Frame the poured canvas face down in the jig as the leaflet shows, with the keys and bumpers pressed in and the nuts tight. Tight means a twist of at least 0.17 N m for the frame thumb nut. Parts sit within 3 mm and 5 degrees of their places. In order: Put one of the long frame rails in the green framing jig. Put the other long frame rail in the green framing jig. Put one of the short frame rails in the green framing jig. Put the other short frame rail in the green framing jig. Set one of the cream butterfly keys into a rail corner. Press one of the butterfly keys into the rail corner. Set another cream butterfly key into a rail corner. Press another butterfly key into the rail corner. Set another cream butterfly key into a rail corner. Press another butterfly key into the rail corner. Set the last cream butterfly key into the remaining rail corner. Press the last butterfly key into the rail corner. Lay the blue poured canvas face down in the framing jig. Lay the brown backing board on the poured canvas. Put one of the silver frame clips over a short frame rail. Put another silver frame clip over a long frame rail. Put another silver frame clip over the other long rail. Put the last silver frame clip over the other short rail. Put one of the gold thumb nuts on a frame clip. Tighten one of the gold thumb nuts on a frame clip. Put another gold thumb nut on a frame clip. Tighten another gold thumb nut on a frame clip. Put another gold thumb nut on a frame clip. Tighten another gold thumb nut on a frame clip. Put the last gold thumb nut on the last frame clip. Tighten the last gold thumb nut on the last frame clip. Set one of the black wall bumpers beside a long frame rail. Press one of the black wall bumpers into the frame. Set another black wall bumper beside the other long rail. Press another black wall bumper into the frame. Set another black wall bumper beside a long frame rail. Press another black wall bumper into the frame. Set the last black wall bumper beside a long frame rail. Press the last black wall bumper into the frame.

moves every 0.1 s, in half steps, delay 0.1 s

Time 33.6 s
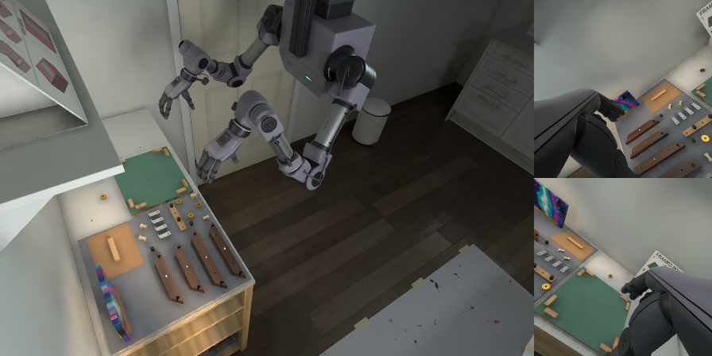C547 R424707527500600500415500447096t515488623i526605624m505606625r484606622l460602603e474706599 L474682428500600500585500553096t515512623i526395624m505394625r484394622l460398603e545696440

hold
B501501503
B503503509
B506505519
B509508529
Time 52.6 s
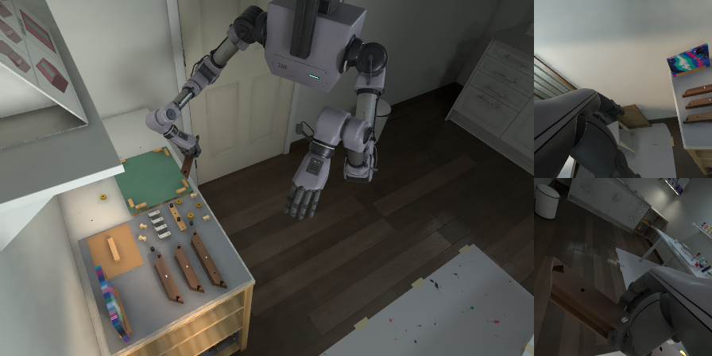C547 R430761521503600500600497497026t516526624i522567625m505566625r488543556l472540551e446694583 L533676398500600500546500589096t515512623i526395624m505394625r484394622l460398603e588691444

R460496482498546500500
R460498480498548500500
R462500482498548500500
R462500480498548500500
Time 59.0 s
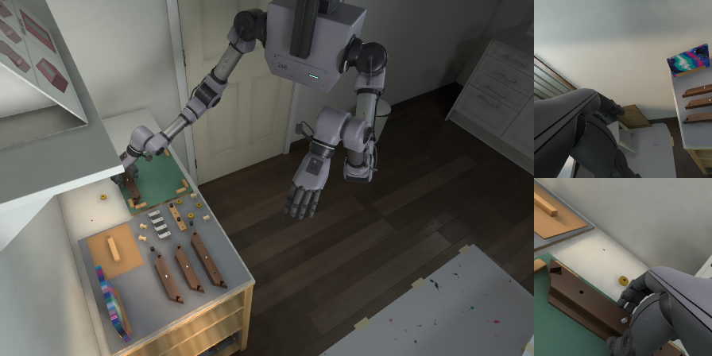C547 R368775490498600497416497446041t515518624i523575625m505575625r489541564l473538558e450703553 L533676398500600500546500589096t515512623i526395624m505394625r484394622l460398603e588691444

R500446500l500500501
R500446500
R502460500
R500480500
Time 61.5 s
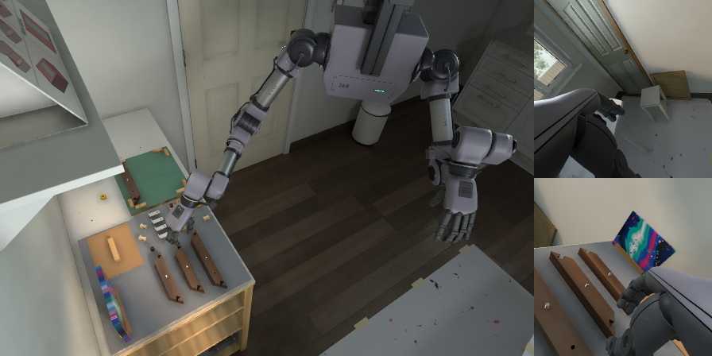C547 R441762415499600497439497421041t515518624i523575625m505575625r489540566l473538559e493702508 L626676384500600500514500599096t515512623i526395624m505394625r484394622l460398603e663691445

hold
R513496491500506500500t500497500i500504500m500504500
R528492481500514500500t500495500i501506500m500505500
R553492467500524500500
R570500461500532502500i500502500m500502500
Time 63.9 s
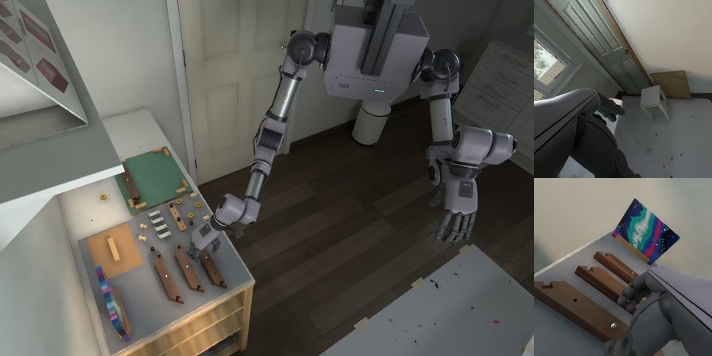C547 R462771403498600498415497447052t515514624i524580625m505580625r489540566l473538559e515707491 L627676383500600500514500599096t515512623i526395624m505394625r484394622l460398603e663691445

R502530500
R500516500
R500506500
R500502500
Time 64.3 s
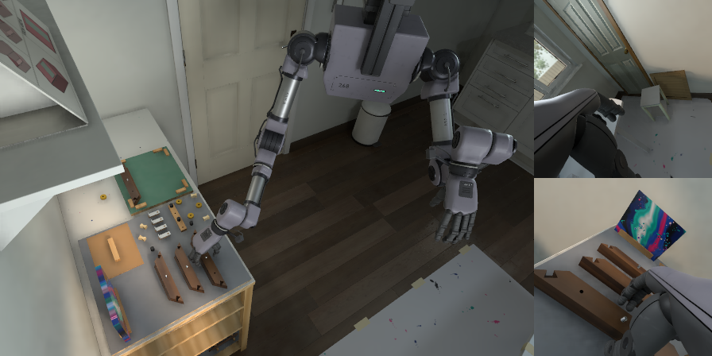C547 R462777403497600498415496447052t515514624i524580625m505580625r489540566l473538559e516706488 L627676384500600500514500599096t515512623i526395624m505394625r484394622l460398603e663691445

hold
Rt500502500i500498500m500498500
Rt500506500i500495500m500495500
Rm500495500
Rt500505500i500495500m500495500
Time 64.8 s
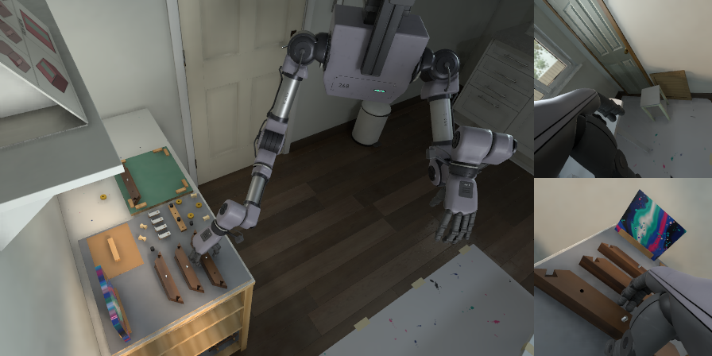C547 R462777403497600498415496447047t515516624i523578625m505578625r489540566l473538559e516706488 L627676384500600500514500599096t515512623i526395624m505394625r484394622l460398603e663691445

Rt500504500i500495500m500495500
Rt500503500i500495500m500495500
Rt500503500i500495500m500495500
Rt500504500i500495500m500495500
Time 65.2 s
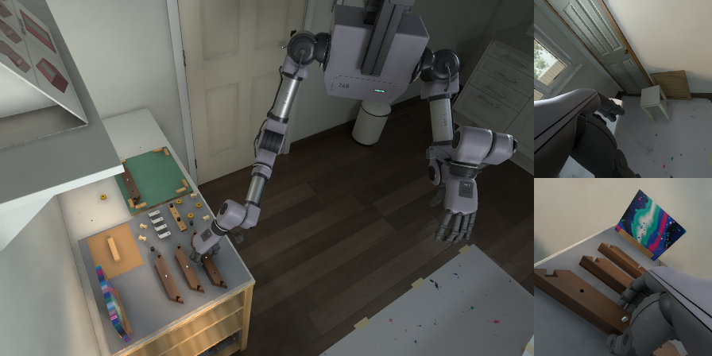C547 R462777403497600498415496447035t515521624i523571625m505571625r489540566l473538559e516706488 L627676384500600500514500599096t515512623i526395624m505394625r484394622l460398603e663691445

Rt500504500i500495500m500495500
Rt500501500i500495500m500501500
Rt501513497i500494498m500494497r500500499l500500499
Rt503528491i499487496m500487494r500500497l500500497
Rt504538484i499482493m500481492
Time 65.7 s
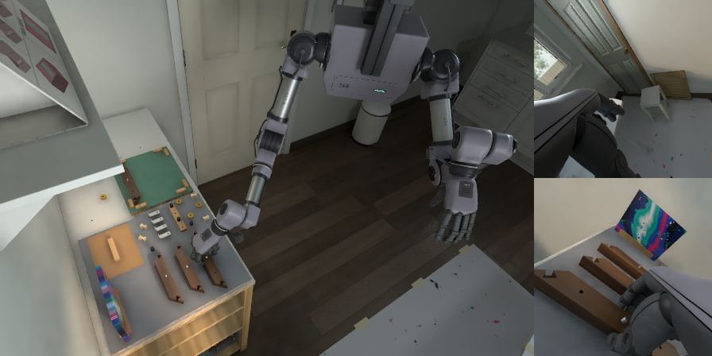C547 R462777403497600498415496447029t515524624i522567626m505568625r489540566l473538559e516706488 L627676383500600500514500599096t515512623i526395624m505394625r484394622l460398603e663691445

Rm500482493r500500497l500500498
Rt504537484i498480493m500481492r500500497l500500498
R500496500l500500498
R500490498t505536485r500500497l500500498
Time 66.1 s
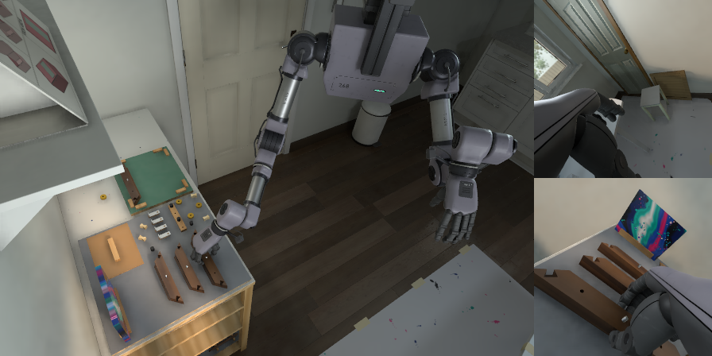C547 R462778403497600498415496447026t515526624i522567625m505567625r489540562l473538556e516706488 L627676384500600500514500599096t515512623i526395624m505394625r484394622l460398603e663691445

R500476500
R500462500r500501497l500501498
R498450500
R498444498
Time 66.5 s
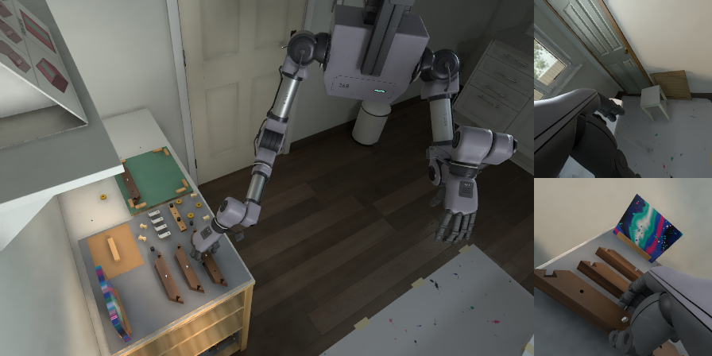C547 R463773403497600498415496447026t514526624i522567625m505567625r488541558l473538554e516707490 L627676384500600500514500599096t515512623i526395624m505394625r484394622l460398603e663691445

R500454498t505537484r500501499l500501498
R500470498
R500484498
hold
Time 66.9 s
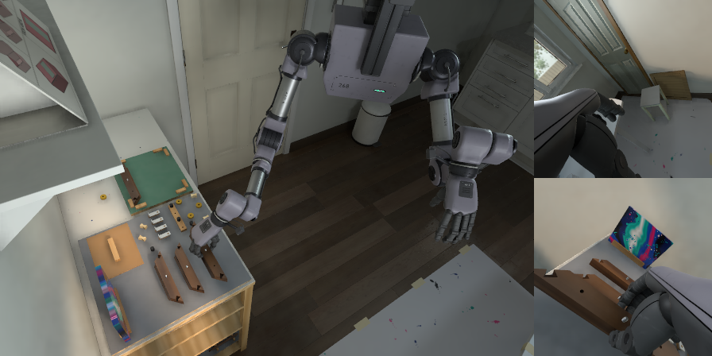C547 R463764403497600498415496447026t514526624i522567625m505567625r488542557l472539551e515707492 L627676384500600500514500599096t515512623i526395624m505394625r484394622l460398603e663691445

hold
hold
B497497496
B489492484
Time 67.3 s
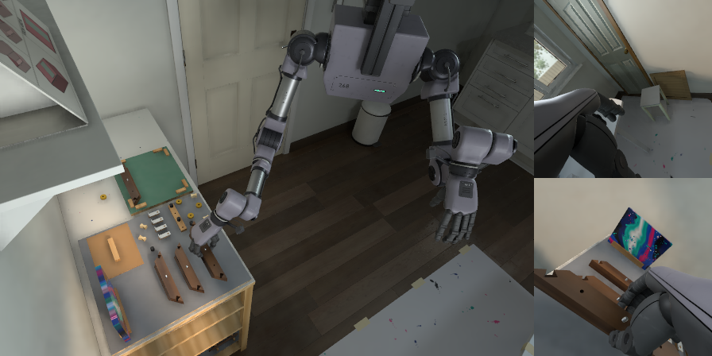C547 R462763403497600498415496447026t514526624i522567625m505567625r488542556l472539551e515707492 L626676384500600500514500599096t515512623i526395624m505394625r484394622l460398603e663691445

B477485467
B466479451
R497500506 B458474440
B454471435
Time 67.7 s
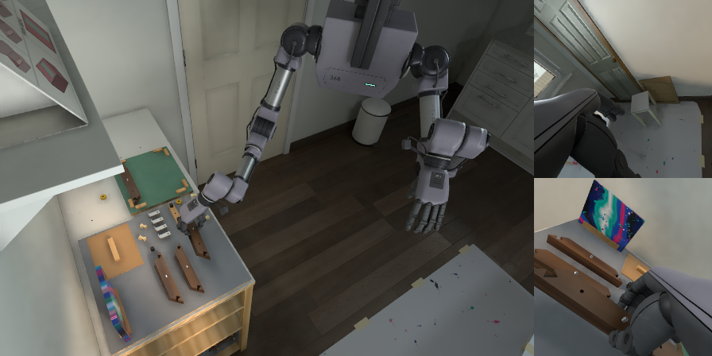C547 R445763430496600499410496457026t514526624i522567625m505567625r488542556l472539551e508707509 L606676392500600500525500597096t515512623i526395624m505394625r484394622l460398603e652691449

B453471434
B458474440
B465478450
B475484464
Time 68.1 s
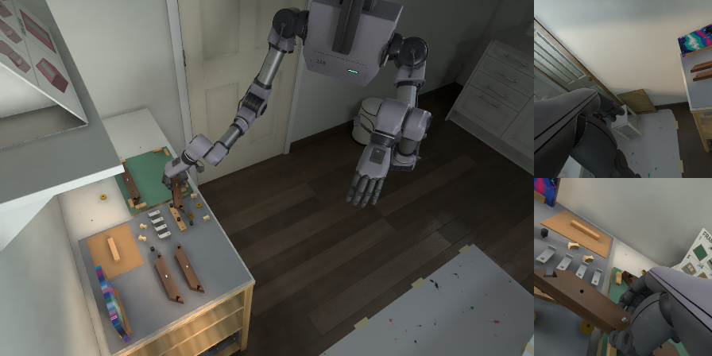C547 R422763480496600499403496475026t514526624i522567625m505567625r488542556l472539551e499707547 L573676413500600500542500591096t515512623i526395624m505394625r484394622l460398603e628691460

B487492480
hold
hold
R500498498500500500500
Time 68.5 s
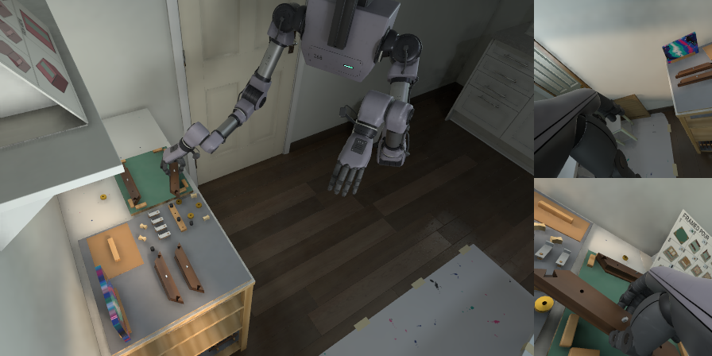C547 R418763494496600499402496480026t514526624i522567625m505567625r488542556l472539551e498707561 L566676420500600500547500588096t515512623i526395624m505394625r484394622l460398603e621691465

hold
hold
hold
R493494513500494500500
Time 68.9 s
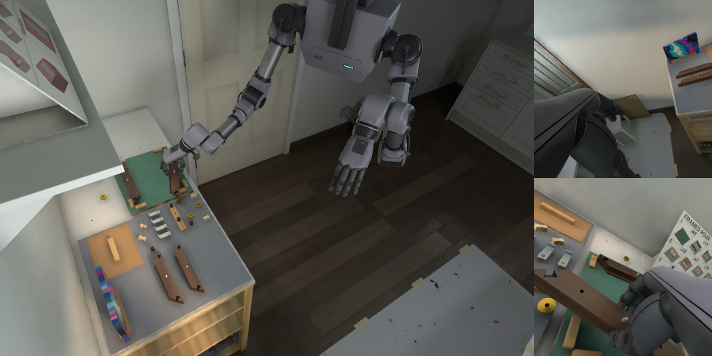C547 R418763494496600499402496480026t514526624i522567625m505567625r488542556l472539551e498707560 L566676419500600500547500588096t515512623i526395624m505394625r484394622l460398603e621691465

R485490528498486500500
R475494549498476498500
R466500564498468498500
R463516568496466498500
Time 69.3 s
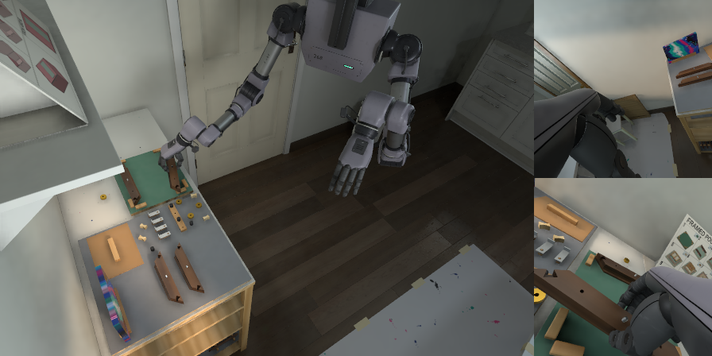C547 R414762501497600498406497467026t514526624i522567625m505567625r488542556l472539551e495707568 L566676419500600500547500588096t515512623i526395624m505394625r484394622l460398603e621691465

R466532562496470498500
R476538545498478498500
R485532528498486500500t506537484m500482493r500501499l500501500
R493518513
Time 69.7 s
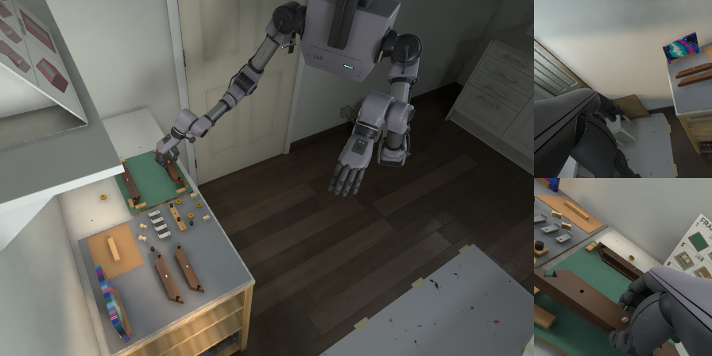C547 R408768512499600495414497449026t514526624i522567625m505567625r488542556l472540551e488704582 L566676419500600500547500588096t515512623i526395624m505394625r484394622l460398603e621691465

hold
R500500500
hold
hold
R498502498500498500500
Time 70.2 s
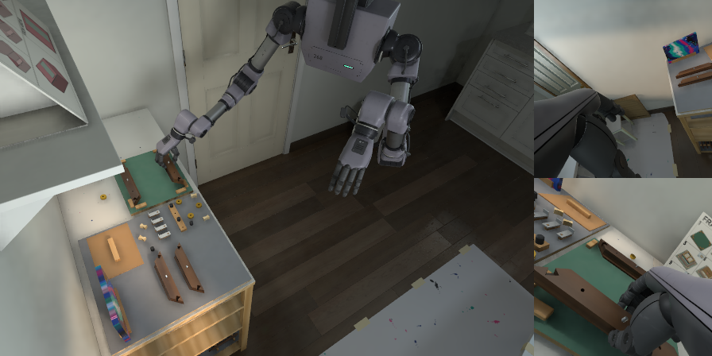C547 R408770514499600495415496448026t515526624i522567625m505567625r488543555l472540551e487704583 L566676419500600500547500588096t515512623i526395624m505394625r484394622l460398603e621691465

R498506500502496500500
R498512500502496502500
R500514502
R500512500500500500500
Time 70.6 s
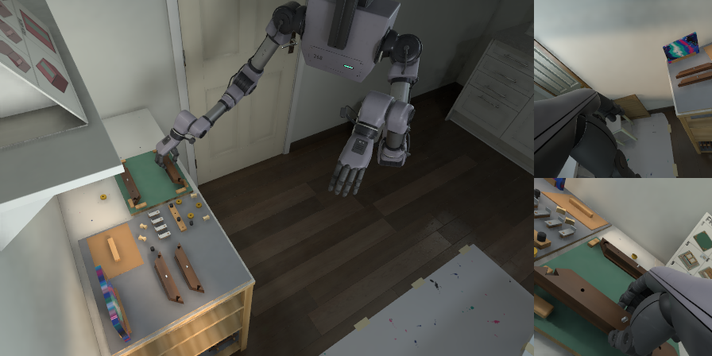C547 R407772514498600496416496446026t515526624i522567625m505567625r488543555l472540551e487704582 L566676419500600500547500588096t515512623i526395624m505394625r484394622l460398603e621691465

R498506500
R496504502
R495502507
hold
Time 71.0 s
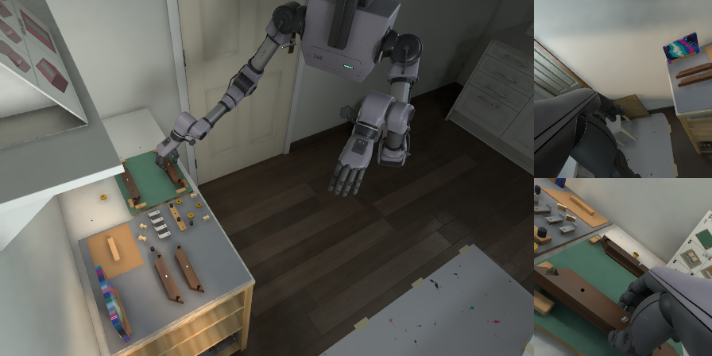C547 R407774514498600496416496446026t515526624i522567625m505567625r488543555l472540551e487704581 L566676419500600500547500588096t515512623i526395624m505394625r484394622l460398603e621691465

R498502502502500502500
R500506500504500502500
R502508500504500502500
R504508500504500504500
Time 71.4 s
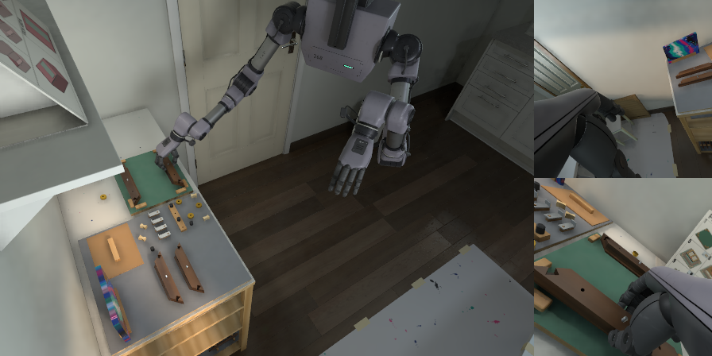C547 R407774514498600497416496446026t516526624i522567625m505567625r488543555l472540551e487704580 L566676419500600500547500588096t515512623i526395624m505394625r484394622l460398603e621691465

R504506500
R504504502
hold
R502502500
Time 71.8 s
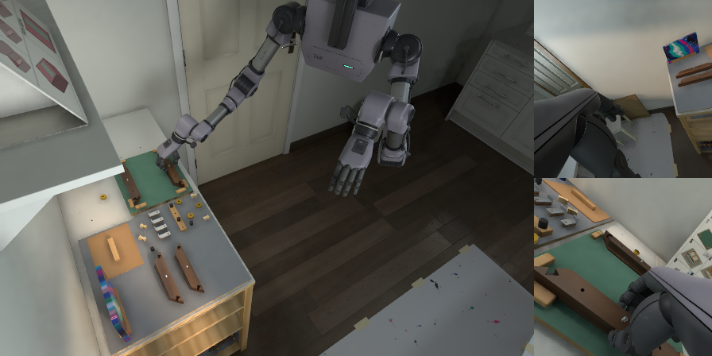C547 R407776515496600499416496446026t516526624i522567625m505567625r488543555l472540551e489705579 L566676419500600500547500588096t515512623i526395624m505394625r484394622l460398603e621691465

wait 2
Rt502520494i499489497m500491497
Rt500499500i500499500m500499500
Ri500501500m500501500
hold
Rt500501500i500501500m500501500
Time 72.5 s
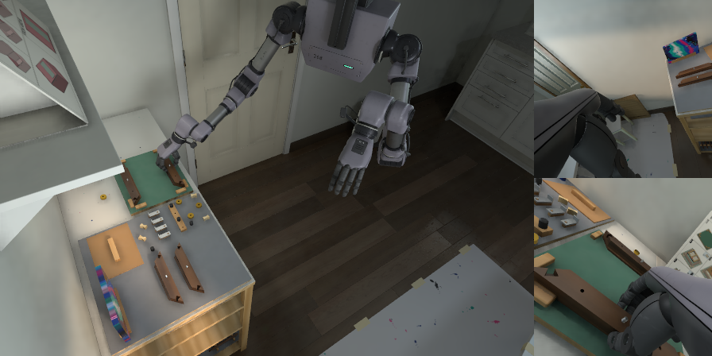C547 R407776514496600499416496446029t515523624i522568625m505568625r488543555l472540551e489705579 L566676419500600500547500588096t515512623i526395624m505394625r484394622l460398603e621691465

Rt501500500i500501500m500501500
Rt500496500i500505500m500505500r500500501
Rt500493500i501508500m500508500r500498505l500499504
Rt500495500i501506500m500505500r500499505l501497505
Rt500498500i500501500r500499505l501498506
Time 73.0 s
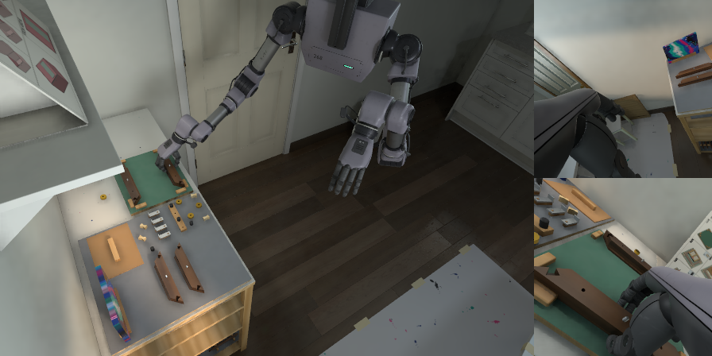C547 R408776514496600499416496446041t515519624i523575625m505575626r488542559l472539553e489705579 L566676419500600500547500588096t515512623i526395624m505394625r484394622l460398603e621691465

R498496500m500499500r500499505l500499504
R500488500t500501500r500499505l500500503
R500472500r500499503l500500502
R498452500
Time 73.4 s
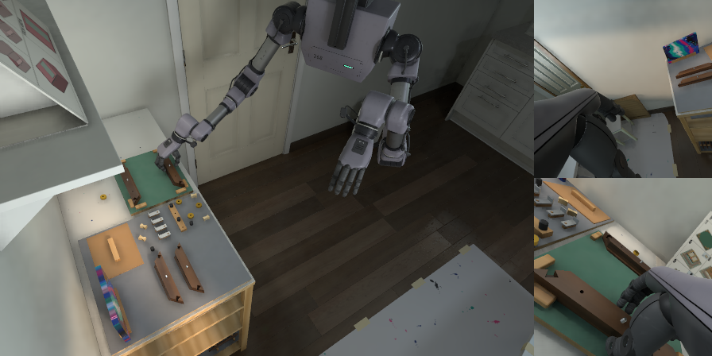C547 R408775514496600499416496446042t515518624i523575625m505575626r489541564l473538558e489705580 L566676419500600500547500588096t515512623i526395624m505394625r484394622l460398603e621691465

R498444500r500500501
R500452502
R500470500
R500486500
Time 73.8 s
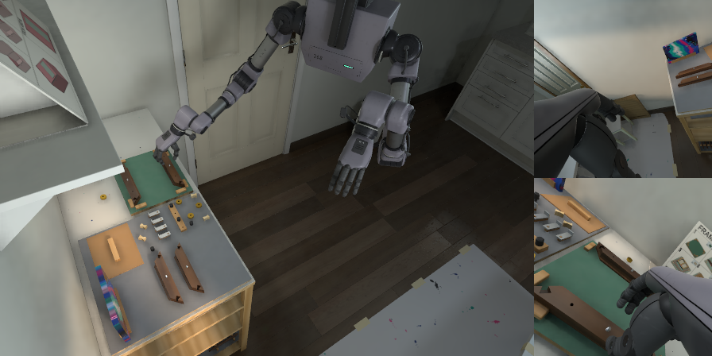C547 R407764515496600499416496446041t515519624i523575625m505575626r489540566l473538559e487703585 L566676419500600500547500588096t515512623i526395624m505394625r484394622l460398603e621691465

hold
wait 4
R500500498
R502500496
hold
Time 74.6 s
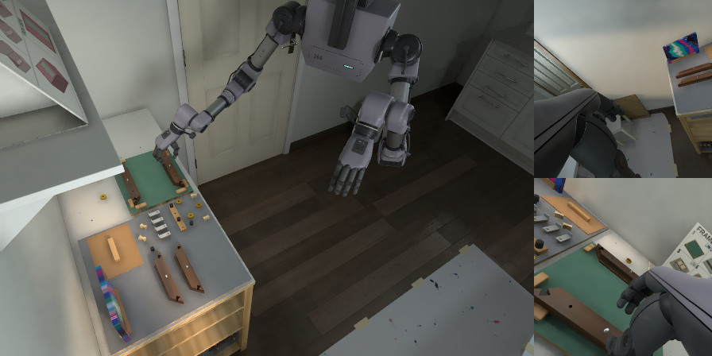C547 R407763515496600499416496446041t515519624i523575625m505575626r489540566l473538559e486703586 L566676419500600500547500588096t515512623i526395624m505394625r484394622l460398603e621691465

R500500500
hold
B501500501
B507500506
B518500514
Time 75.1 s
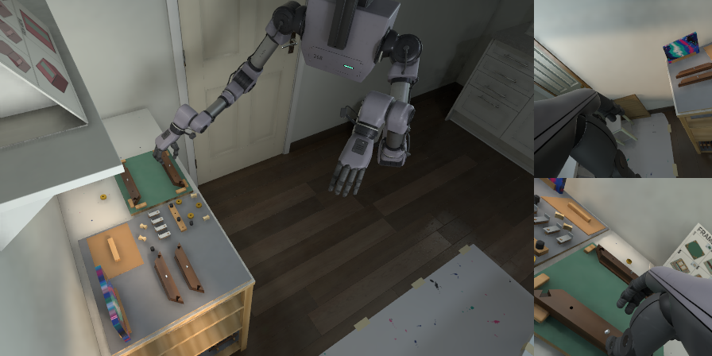C547 R408763514496600499416496446041t515519624i523575625m505575626r489540566l473538559e486703585 L566676419500600500547500588096t515512623i526395624m505394625r484394622l460398603e621691465

B532500524
B544500534
B553501541
B559501546
